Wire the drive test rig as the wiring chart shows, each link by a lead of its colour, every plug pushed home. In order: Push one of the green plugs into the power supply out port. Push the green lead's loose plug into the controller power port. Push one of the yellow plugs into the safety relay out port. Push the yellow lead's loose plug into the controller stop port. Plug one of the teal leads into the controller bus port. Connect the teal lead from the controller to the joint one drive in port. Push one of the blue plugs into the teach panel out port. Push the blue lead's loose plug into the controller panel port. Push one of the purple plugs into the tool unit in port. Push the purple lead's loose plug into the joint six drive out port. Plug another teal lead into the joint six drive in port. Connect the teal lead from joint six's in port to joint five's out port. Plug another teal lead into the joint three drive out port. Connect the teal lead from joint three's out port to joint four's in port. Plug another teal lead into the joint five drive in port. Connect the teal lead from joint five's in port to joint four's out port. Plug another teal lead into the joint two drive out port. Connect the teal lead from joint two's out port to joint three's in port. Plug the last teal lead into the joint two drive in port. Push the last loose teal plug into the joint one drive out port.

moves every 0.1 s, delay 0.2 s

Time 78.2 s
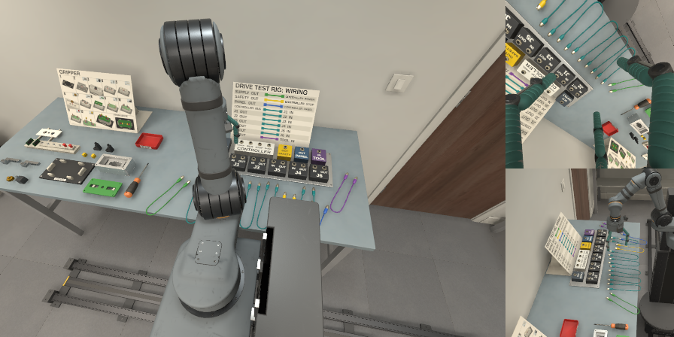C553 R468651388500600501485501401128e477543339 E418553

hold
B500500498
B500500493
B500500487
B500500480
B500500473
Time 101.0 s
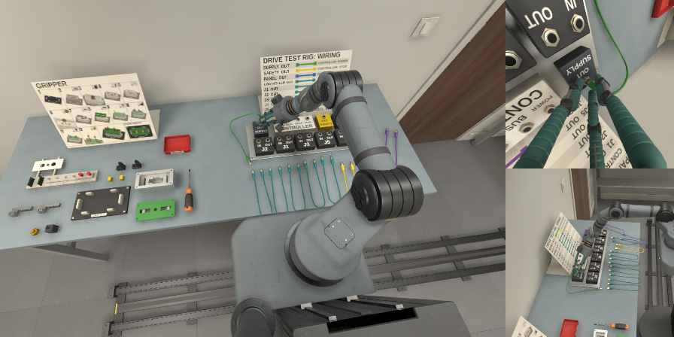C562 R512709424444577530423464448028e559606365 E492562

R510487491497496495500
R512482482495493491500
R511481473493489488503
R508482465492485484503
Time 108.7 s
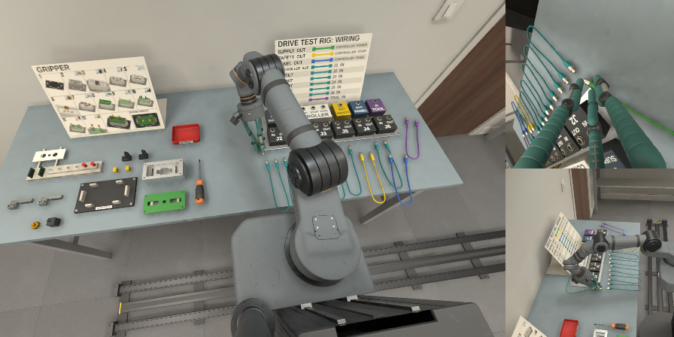C562 R509702383524585452404527499025e509603375 E492562

R495505496
R495506496
R495507496
R495509496498500501475
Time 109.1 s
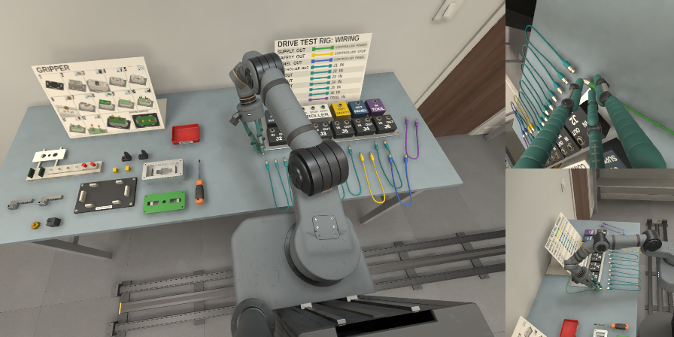C562 R508702383524585453404527500026e508602375 E492562

R494510496
R494510496
hold
R496508496
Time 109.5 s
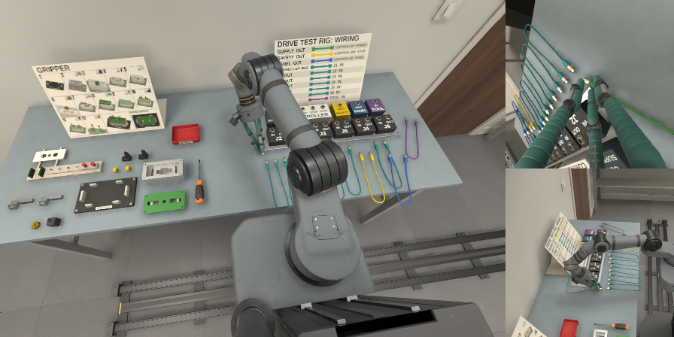C562 R508702384525585454404528500022e507603375 E492562

hold
hold
R497506496499500501512
R497505496
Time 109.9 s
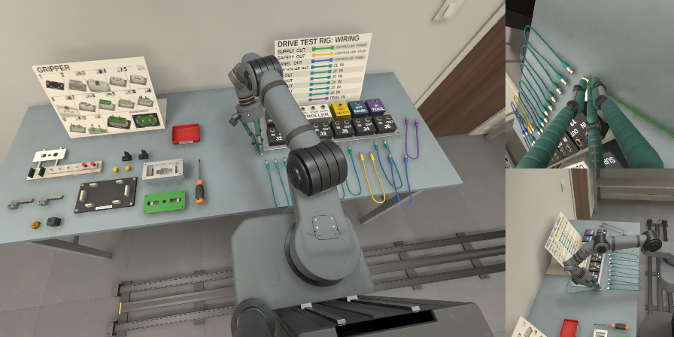C562 R507703383525585453404528499013e507604375 E492562

R498505496
hold
hold
R500503498499500501500
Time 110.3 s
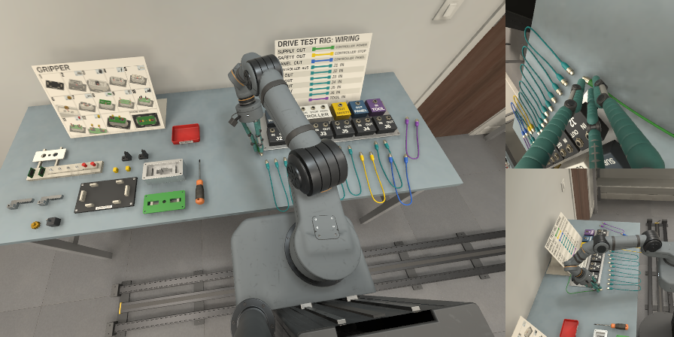C562 R507702383524585453404527499022e507603375 E492562

hold
R501500500
hold
R502499500500501500505
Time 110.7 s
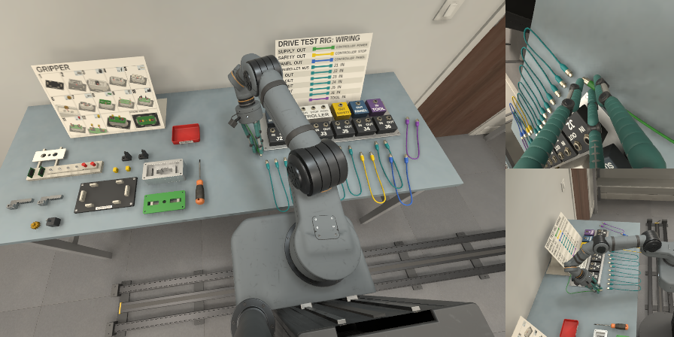C562 R507704382524585452404526499025e508603375 E492562

R503495499501503500500
R503494498501504500500
R503498499501505500500
R502502500501504499470
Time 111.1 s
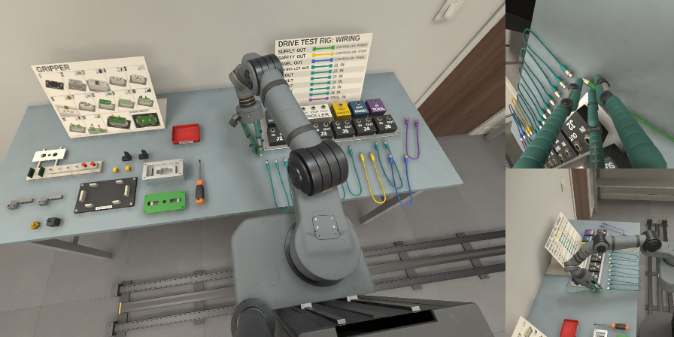C562 R507703381522585453403526501029e509602374 E492562

R501504500
hold
R500502500
hold
